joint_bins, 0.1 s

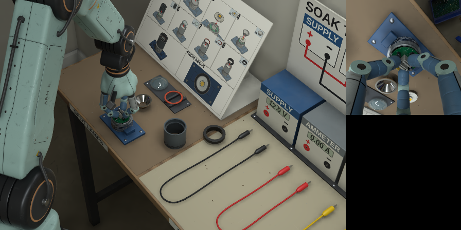R joints 12 25 115 3 31 -75, 414 -96 58, 0 0 -100, 51 86 0, 13, tips 0 -13 145, 14 8 146, -13 8 146. Torso joints 269. Base. Camera -595 -373 1169, 67 9 -73, 14 -99 0

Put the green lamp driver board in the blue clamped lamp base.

128 129 128 128 127 128 0 128 128 128 128 128 128 128 128 128 128 128 128 128
